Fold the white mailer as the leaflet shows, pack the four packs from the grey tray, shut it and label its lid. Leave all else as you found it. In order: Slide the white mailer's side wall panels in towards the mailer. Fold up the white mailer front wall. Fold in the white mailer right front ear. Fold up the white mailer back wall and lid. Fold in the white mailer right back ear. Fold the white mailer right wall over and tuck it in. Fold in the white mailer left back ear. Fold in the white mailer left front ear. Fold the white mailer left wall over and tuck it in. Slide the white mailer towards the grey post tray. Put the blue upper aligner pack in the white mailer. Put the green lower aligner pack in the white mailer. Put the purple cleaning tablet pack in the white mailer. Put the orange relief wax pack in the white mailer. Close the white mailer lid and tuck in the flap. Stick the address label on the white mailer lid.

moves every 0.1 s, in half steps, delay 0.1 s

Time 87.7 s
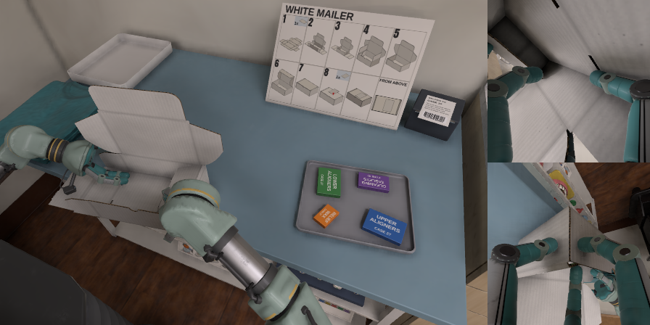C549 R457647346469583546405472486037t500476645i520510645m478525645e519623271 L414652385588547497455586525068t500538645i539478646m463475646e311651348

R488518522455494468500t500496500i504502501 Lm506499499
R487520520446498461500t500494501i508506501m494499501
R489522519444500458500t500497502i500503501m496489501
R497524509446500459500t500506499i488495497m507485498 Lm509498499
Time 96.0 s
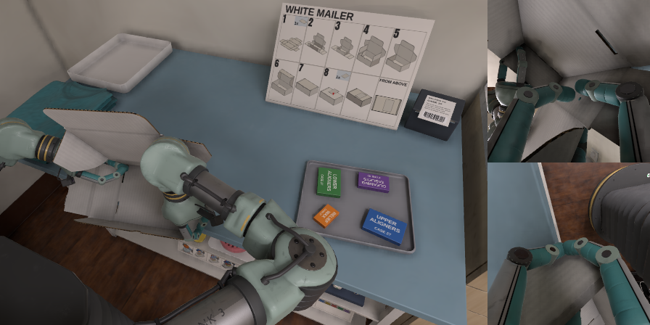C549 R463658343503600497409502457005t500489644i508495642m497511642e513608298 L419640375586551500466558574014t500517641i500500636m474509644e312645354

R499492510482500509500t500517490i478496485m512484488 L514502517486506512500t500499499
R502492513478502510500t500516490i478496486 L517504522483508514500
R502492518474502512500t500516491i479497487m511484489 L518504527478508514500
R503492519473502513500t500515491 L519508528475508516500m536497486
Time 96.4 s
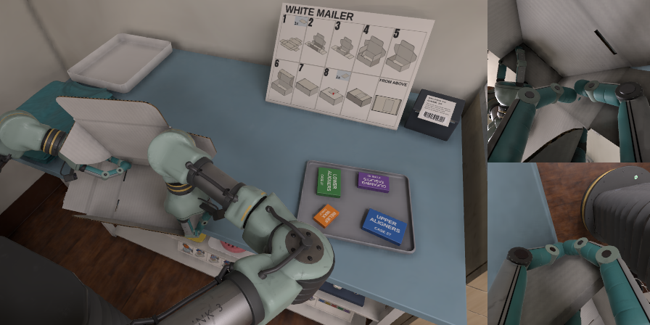C549 R463657344499599488409494458006t500489644i508495642m496511642e512606300 L421640378584554495464562569015t500516640i498501636m474509644e315643357

R503492522471502514500i480497488m510485490 L521510532473508518500
R505492523469502515500 L522512533472508519500
R505492526469502515500t500515492 L522514533472508519500
R506494524469502515500m509485491 L522516533472508516500
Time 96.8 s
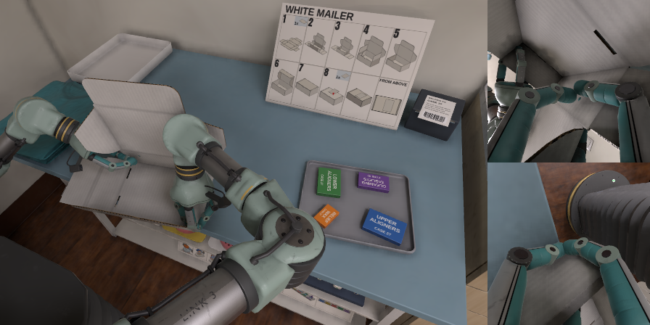C549 R464656346491595470410479462006t500489644i508495643m496511642e509603305 L424642385579559483459571558014t500515640i498501635m474509644e322638364

R505496523470502513500 L520518530474508515500
R503498519474502512500 L519520526475508514500
R502504518478502510500 L517522522477508513500
R503508515481502508500i481497488 L515524516483508511500
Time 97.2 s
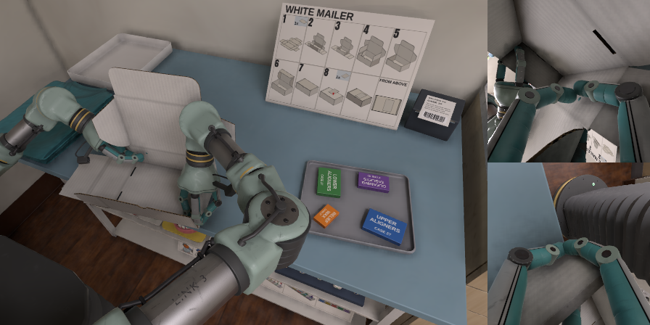C549 R465656349485589458411469467006t500489645i508495643m496511642e506601310 L426645390575561474455575548014t500515640i498501635m474509644e327635367

R502508511487502506500 L513520508488508508500
hold
R499506503t500514492
Rm508484491
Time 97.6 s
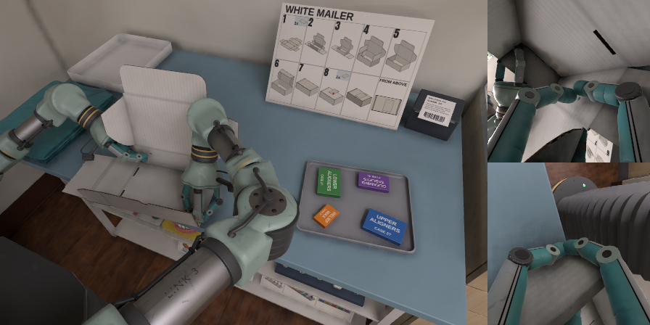C549 R465657350482586452412464470006t500489645i508495643m497512642e502601313 L427648392573561469453577543014t500515640i498501635m474508645e331633369

Ri481496488m508483491
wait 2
L504504492
L506506494
R498508501 L506506498
R498510501i481495487 L504508499
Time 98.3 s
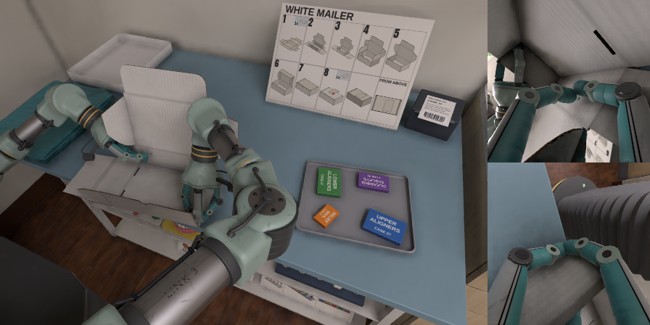C549 R465657350482586452412464470006t500489645i508495643m496512642e502601313 L427648392573561469454577543013t500515640i498501635m475508645e331633369

R498514501t500513492i480498488 L506506498
R500516500
R500518500t500513492m509485491
R498520501
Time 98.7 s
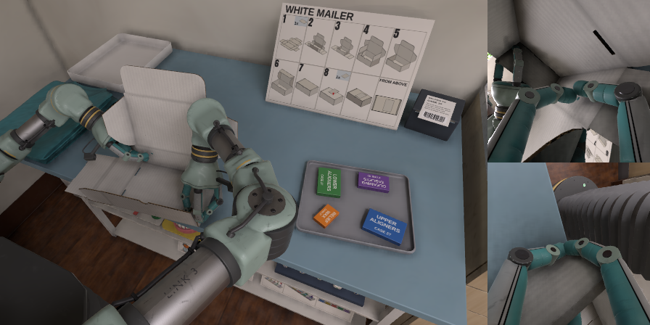C549 R465657350482586452412464470005t500490644i508496643m497512641e502601314 L427649393573561469454578543013t500515640i498501635m475508645e331633369

R497522499
R499522498
R499522498
hold
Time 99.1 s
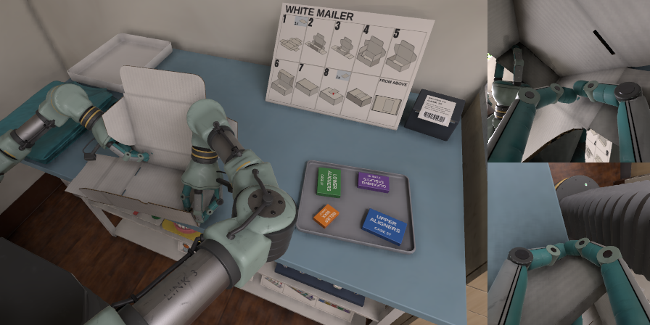C549 R465658351482586453411465470006t500490644i508496643m498514640e502601313 L427649393573561469454577543013t500515640i498501635m475508645e332633369

hold
hold
R498520497492500503500
R499522498489500502500
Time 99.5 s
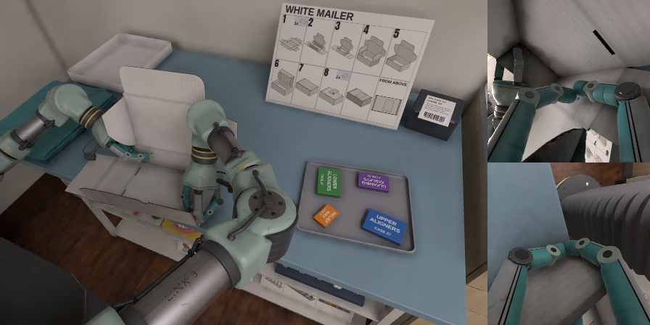C549 R465658351482587454411465469006t500490644i508497643m498514640e502602313 L427649393573561469454577543013t500515640i498501635m475508645e332633370

R499524498488500503500
R499526498488498503500
R499526498486498504500
R499528498
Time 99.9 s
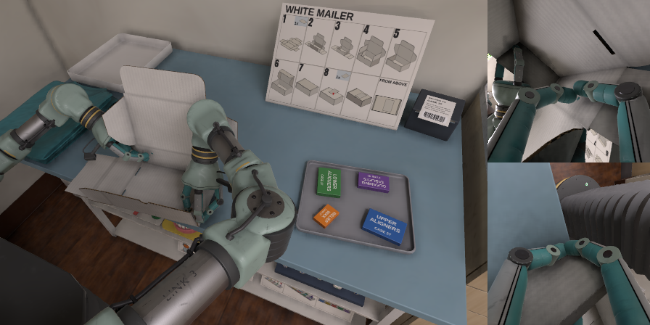C549 R465658351482586453411465470006t500490644i508497643m498514640e501602314 L427649393573561469454577543013t500515640i498501635m475508645e332633370

hold
R499528498486500504500
hold
hold
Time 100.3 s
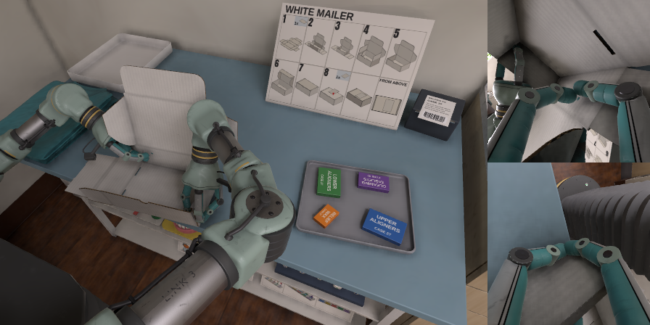C549 R465658351482586453412465469006t500490644i508497643m498515640e501602314 L427649393573561469454577543013t500515640i498501635m475508645e332633370

hold
Rt500511494i481497490m505483494
R498528497t500509495i484499492m502485496
R499530496t500507497i486500494m500486498
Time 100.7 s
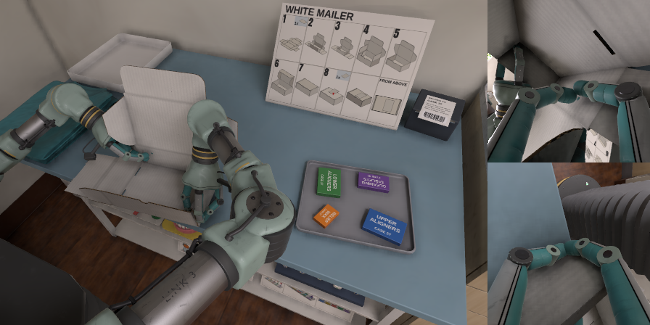C549 R465658351482587453412465469006t500490644i508497643m498515641e501602314 L427649393573561469454577543013t500515640i498501635m475508645e332633370

R498530494t500506497i488501494m499487498
Rt500505497i489502495m500489498
Rt500505498i489502496m500490498
Rt500504498i490502497
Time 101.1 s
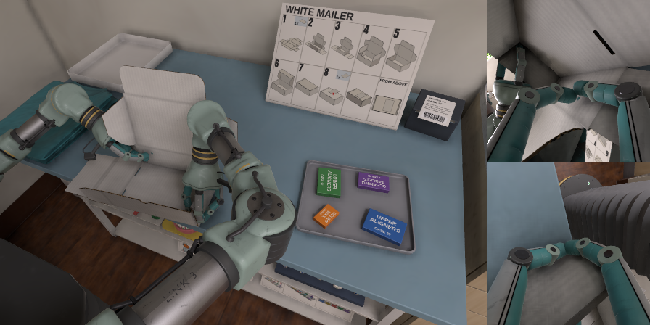C549 R465659351482587455412465468006t500490644i509497643m494512642e502603313 L427649393573561469454577543013t500515640i498501635m475508645e332633370

Rm501491498
Rt500504498m501492498
hold
Ri490502497
Rt500503498m501493498
Ri491503497
R498518494487500502500t500504498i490502497m502493498
R497510495494500502500e490514507
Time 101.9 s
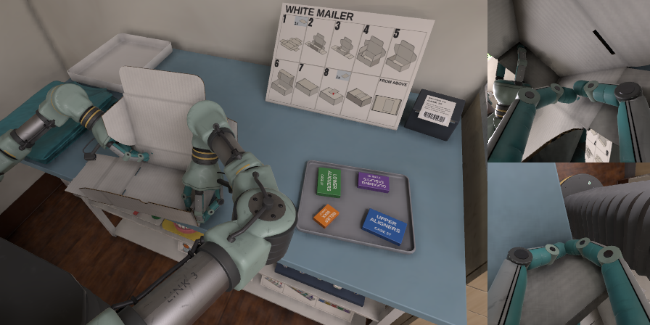C549 R465659352482587455412466468006t500489644i509497643m492510643e502603313 L427649393573561469454577543013t500515640i498501635m475508645e332633370

R496502498500500500500 L503502493
R494492499507500500500
R494490499513500498500
R493490497521500496500
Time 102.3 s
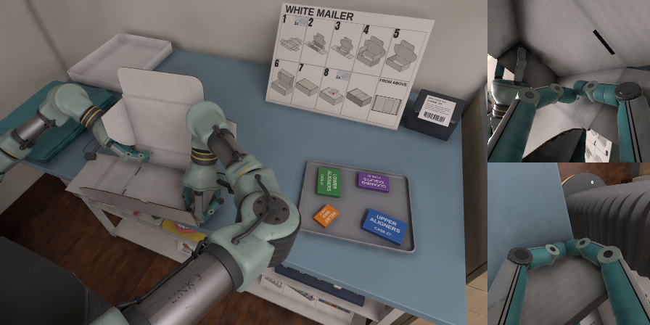C549 R465659352483589458411467467006t500489644i509498644m492510643e503604312 L427649394573561469454577543013t500515640i498501635m475507645e331633370

R495490496524500494500
R495492496529500493500t500505498m504493497
hold
R499494498515500497500
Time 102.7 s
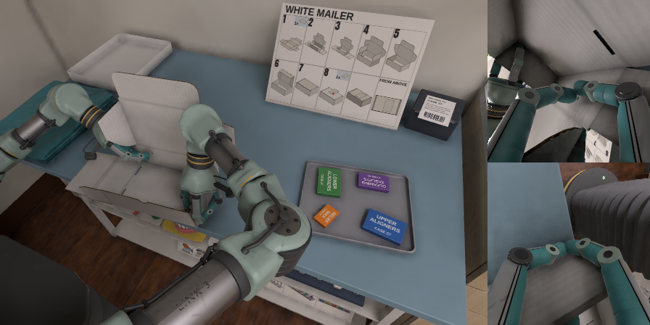C549 R465659352486594470411475463006t500489645i509498644m491510644e507606307 L427649394573561469454577544012t500515640i498501635m476507645e331633370

Ri490500496
Rt500505498m505493497
hold
hold
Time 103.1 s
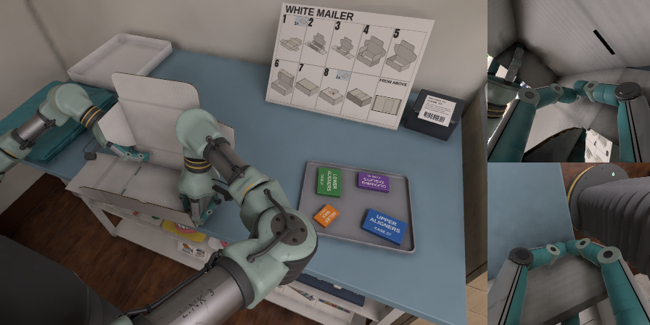C549 R465658351487596474410477462006t500490645i509498644m491510644e508606306 L427649394573561469454577544012t500515640i498501635m476507645e331633370

Rt500504498i492499497m504494497 Lt500498500i497502498m538501482
Rt500501499i497500499m501498499 Lt500496498i495503495m540502479
Rt500499500i501500500m499500500 Lt500496498i495503495m541502478
Rt500498500i502501500m498501500 Li496503497
Rt500496500i503502500m498500499 Li499502499
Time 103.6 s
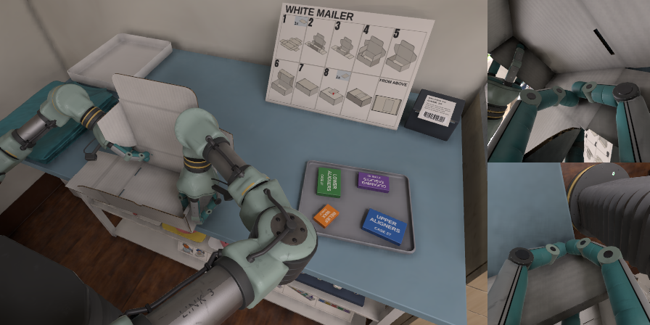C549 R465658352487596474410477462011t500489645i510498645m488514646e507606306 L428649393573561469454577543011t500512639i494502632m479505645e331633369

Rt500496500i503503500m498499499
Rt500487501i512511501m489502500
Rt500488501i512512502m488502500
Rt500491501i509510502m488501500
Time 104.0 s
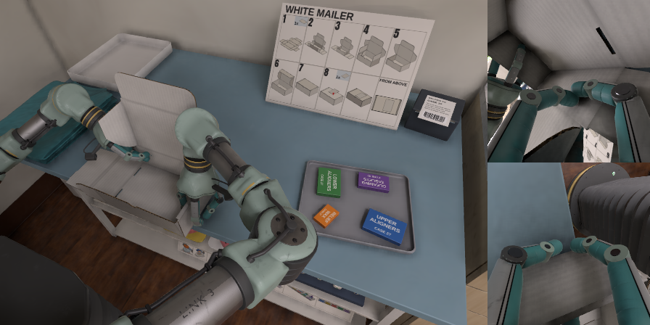C549 R465658352487596474410477462028t500479646i517505645m480517646e507606306 L428649393572562468453577544009t500512639i495502633m481505645e332633370

Ri504506501m491499500
R498494501502498499500t500496501i504504501m491499500
R502480506516484495500t500495500i503503500m498499500
R503460512531468489500t500494500i503503500m502499500
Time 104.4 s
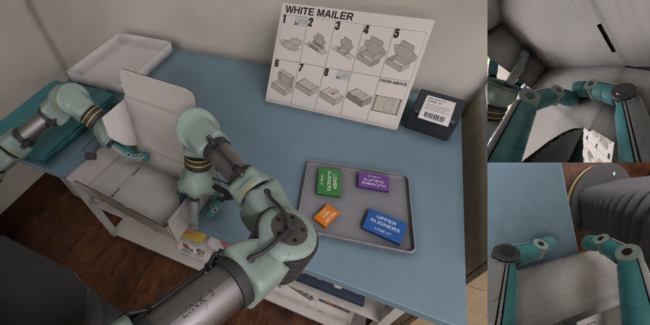C549 R465658352487596474410478461045t500472647i524513647m468517646e507606306 L427649393572562468454577544008t500512639i495502632m482505645e332632370

R505434516539460486500t500497500m505499501
R507412517537462488500t500499500
R505398516529470490500m504499500e511450502
R500392519522476493500t500498500i503501500m502500499e503442512
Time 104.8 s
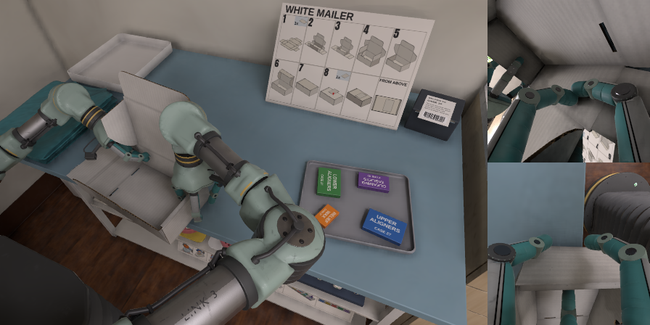C549 R466649355497599491419492442048t500468647i527516647m471517647e509603305 L427649393572562467454577545007t500512639i496501633m483505645e332632370

R480408535516484495500 Lt500499499
R456434553509490496500t500495500i504502500m497502500
R430472572506494498500t500494500i503502500m496502500
R417504578
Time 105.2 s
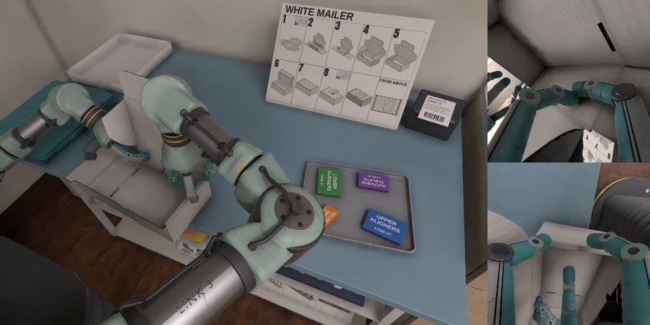C549 R463636361500600499424499435052t500466647i530517647m471517646e508595308 L427649393572562468453577544008t500512639i495502632m482505645e332632370

R431550562t500496500
R453588538e441582534
R478618517e460610505
R493628504t500499500e469618489
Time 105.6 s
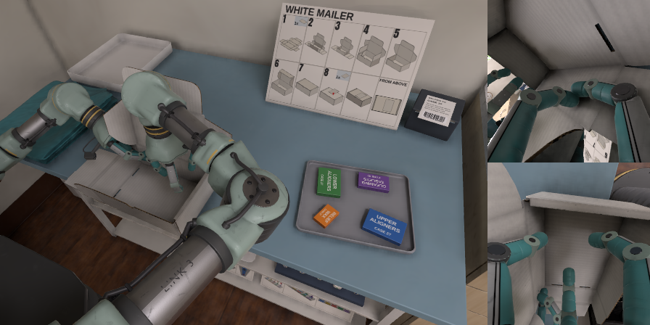C549 R453642370501600501424501435058t500462647i531518647m469518646e498597318 L427649393572562468453577542010t500512639i494502632m480506645e332632370

R500614500e473604484
R503590498 Lt500499499i500502500m536505478
R503556498t500499500 Lt500503501i508498505m530500485
Rt500499500 Lt500512505i523489512m512490496
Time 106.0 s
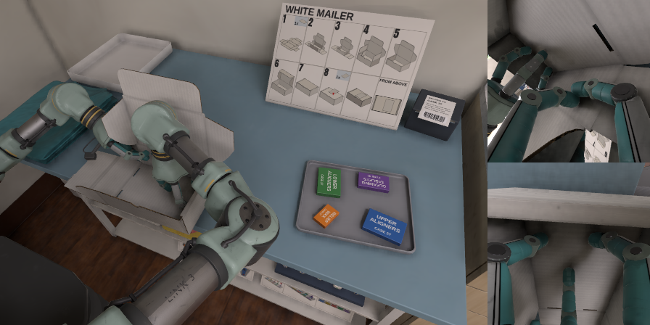C549 R452659371501600501424501435057t500463647i531518647m469518646e494613316 L427649394572562469453577543012t500512639i493502632m478507645e332633370

Rt500500501 Lt500517507i529485514m497481501
Rt500501500m501500500 Lt500519506i528485510m494479501
Rt500504499i495497500m505497500 Lt500529506i505498503m512486500
Rt500508498i491495498m509494498 Lt500532503i483510493m529502492
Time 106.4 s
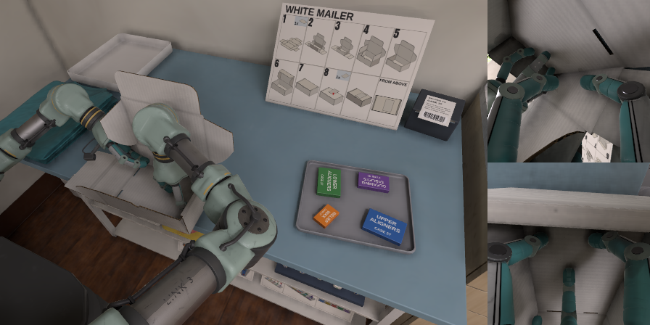C549 R452659371501600501424501435057t500463647i531518646m469518646e494615315 L427649393572562468453577544041t500528645i522487646m468494646e332632370

Rm508495498 Lt500513502i469518484m541512483
Rt500502499i494497499m505498499 Lt500498499i471516481m544513477
Rt500498501i500500501m500501501 L496502498499496503500t500497499i487508491m540509480
Rt500497501i503502502m497502502 L491502497494490502500t500502500i501499502m534509484
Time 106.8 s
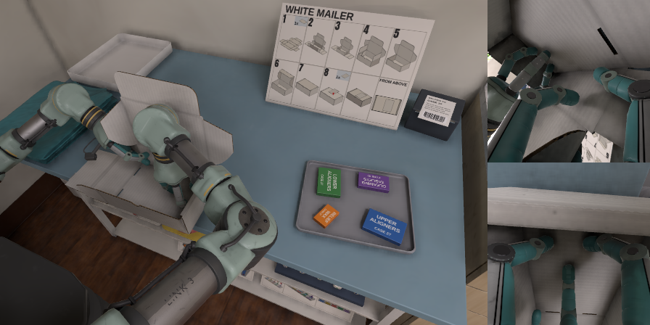C549 R452659371501600501424501435042t500470645i525514644m475514644e494615315 L428649393572561468453578542037t500543648i492504630m472497646e332633370

Rt500496501i504502502m496502502 L475496502485478491500t500501500i513493510m526505489
Rt500495501m495503502 L456488510476472482500t500496500i527484514m509496497
Ri505503502 L434480520475472480500t500494499i533481512m495489500
Rt500494501 L418472528481478482500t500495498i527484507m491487500
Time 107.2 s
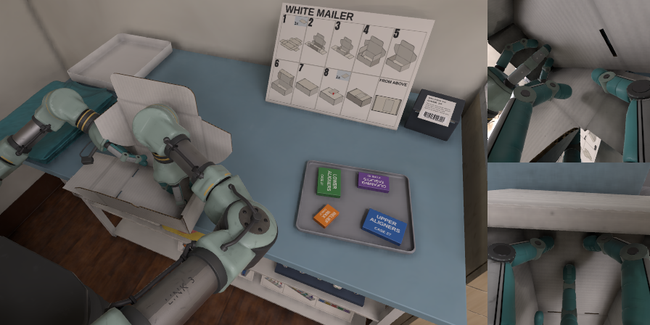C549 R452659371501600501425501434042t500471645i525515644m476515645e494615316 L425648394579555472453583530034t500540648i509495642m476495646e329636367

Rm494502502 L411470532489486490500t500497499m492487500
L411472539497492495500m495491500
L413474545507496500500m499496500
L413478553515500505500m501501500e454462511
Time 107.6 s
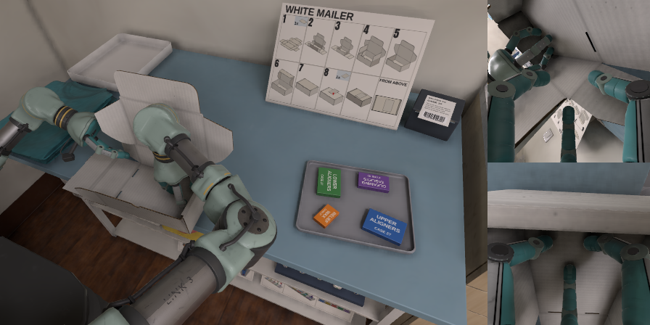C549 R452659371500600501425501434044t500469645i526515644m476516645e494615316 L411644399584548475456587521057t500536647i530482646m467480646e319637363

L413478557519502507500m502502500
L418478557520504508500
Ri505503502 L439482542514502507500m501501500
hold
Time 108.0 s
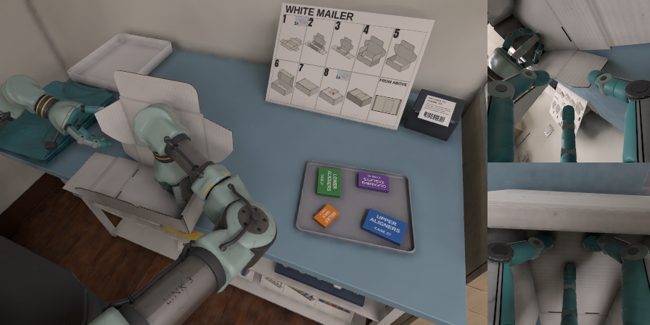C549 R452659371500600501425501434044t500469645i526515644m476516645e494615315 L398641408582553479454584529056t500536647i531482646m468481646e311631365

L488494508504500502500
hold
hold
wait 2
L502496496
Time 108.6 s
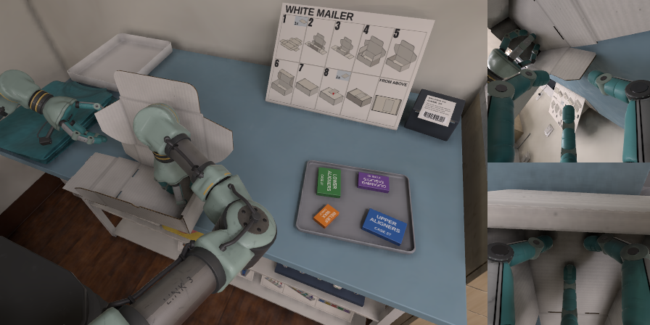C549 R452659371500600501425501434044t500469645i526515644m476516645e494615315 L395640410581555480452582531056t500536647i531482646m469482646e309628366

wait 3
R505518497 L503502508506506501500t500496500i497502500m503502500
R505520497 L504508517510512501500t500491500i493504500m508505500
R505522497 L505512526516516502500t500489500i490506500m510506500
L504514528516518502500t500496499i496503499m505503499
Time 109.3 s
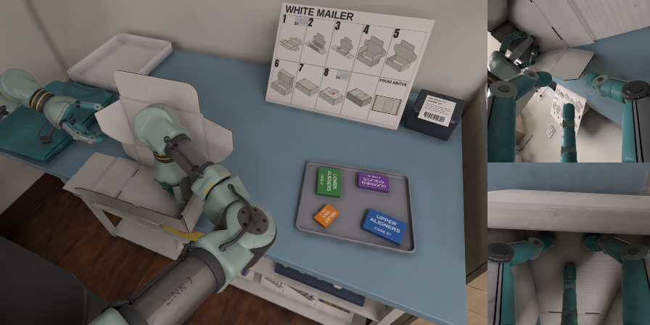C549 R452659371500600501425501434044t500469645i526515644m476516645e494615315 L395641411581555479453581535045t500530647i526485646m473485647e310628367

L505514530517520503500t500488496i485509494m515508494
L505514530517520503500t500493500i495503500m505503500
L506514532518520502500t500491502i493504502m507504502
L508516533518520502500t500500502i501499503m499500503
